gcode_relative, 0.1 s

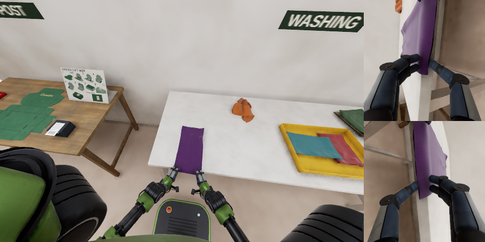R 348 -59 3, 84 38 -38, 41 1 91, 18, tips 0 -18 145, 12 17 146, -12 17 147. L 348 80 2, 85 -36 -38, -41 0 -91, 18, tips 0 18 145, 12 -17 147, -12 -17 147. Base. Head 8 52. Camera 104 10 861, 61 9 -79, 14 -99 0

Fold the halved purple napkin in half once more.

T1 G91 G1 X1.0 Y0.2 Z0.9 A0.1 B-0.5 C0.0 S16.2
T1 M100 (thumb) 0.0 1.9 -1.0
T1 M100 (index) 0.0 -1.1 0.1
T1 M100 (middle) 0.0 -1.4 -0.4
T2 G91 G1 X1.0 Y0.2 Z1.0 A-0.4 B-0.6 C0.0 S15.2
T2 M100 (thumb) 0.0 -2.9 -1.0
T2 M100 (index) 0.0 3.0 -1.2
T2 M100 (middle) 0.0 1.9 -1.0
